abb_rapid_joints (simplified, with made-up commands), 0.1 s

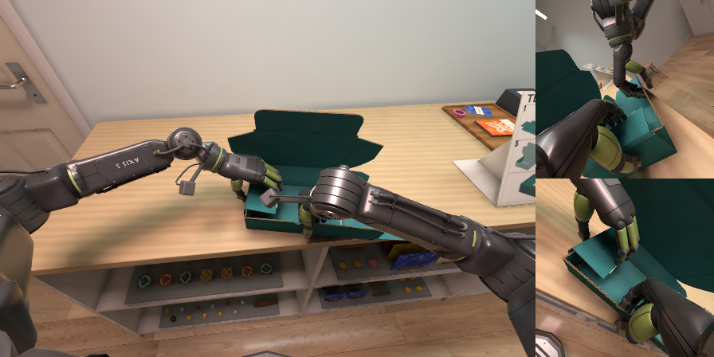R joints 64 22 -73 116 42 -97 70, 417 -10 903, -15 -3 -99, 97 20 -15, 17, tips 15 29 124, 21 62 126, 4 59 125, -13 56 122, -28 59 109. L joints 65 53 -73 100 -69 46 129, 475 113 920, 11 -27 -96, -16 95 -28, 68, tips 15 -5 125, 21 -88 125, 4 -89 126, -12 -89 121, -28 -91 109. Torso joints 411. Base. Head 12 46. Camera 102 18 1382, 68 14 -72, 20 -98 0
T_ROB_R: MoveAbsJ [63.7,22.5,-73.3,115.8,42.5,-96.8,69.9], v10, fine, tool0;
T_ROB_R: g_MoveTo 16.6;
T_ROB_R: Set_thumb [15.3,29.1,124.1];
T_ROB_R: Set_index [20.9,61.8,125.6];
T_ROB_R: Set_middle [4.3,59.4,125.2];
T_ROB_R: Set_ring [-12.5,55.8,121.8];
T_ROB_R: Set_little [-28.1,58.6,109.5];
T_ROB_L: MoveAbsJ [65.3,52.9,-73.4,100.3,-69.5,46.1,129.0], v10, fine, tool0;
T_ROB_L: g_MoveTo 68.4;
T_ROB_L: Set_thumb [15.0,-5.3,124.6];
T_ROB_L: Set_index [20.5,-88.2,124.9];
T_ROB_L: Set_middle [3.6,-89.2,125.8];
T_ROB_L: Set_ring [-12.3,-88.8,121.2];
T_ROB_L: Set_little [-27.8,-91.2,108.6];
Set_torso [411.5];
Set_base [0.0,0.0,0.0];
Set_head [11.5,45.9];

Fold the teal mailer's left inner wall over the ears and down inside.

T_ROB_R: Set_thumb [15.3,29.3,124.1];
T_ROB_R: Set_index [20.9,61.4,125.5];
T_ROB_R: Set_middle [4.3,56.9,124.7];
T_ROB_R: Set_ring [-12.5,52.0,121.7];
T_ROB_R: Set_little [-28.0,55.2,109.3];
T_ROB_L: MoveAbsJ [65.3,52.8,-73.4,100.3,-69.6,46.1,129.1], v10, fine, tool0;
T_ROB_L: g_MoveTo 67.3;
T_ROB_L: Set_thumb [15.0,-6.3,124.7];
T_ROB_L: Set_index [21.0,-88.2,125.9];
T_ROB_L: Set_middle [3.4,-88.7,125.9];
T_ROB_L: Set_ring [-12.3,-89.0,121.3];
T_ROB_L: Set_little [-27.7,-91.2,108.6];
Set_base [0.0,-0.1,0.0];
